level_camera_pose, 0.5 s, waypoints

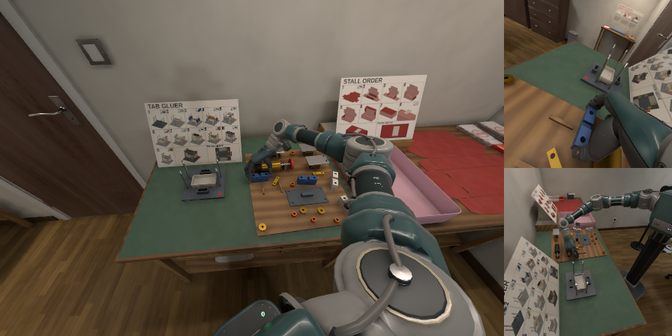R 35 576 487, 4 96 -28, -99 0 -14, 75, tips 15 3 125, 23 93 126, 6 93 125, -10 40 63, -21 39 57. Base. Head -30 47. Camera 619, 0 73 68, 100 0 0
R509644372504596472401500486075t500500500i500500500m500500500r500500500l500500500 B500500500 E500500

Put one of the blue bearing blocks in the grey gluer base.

R506629372503596472400500491061t500515500i500493500m500491499r500500494l501501497
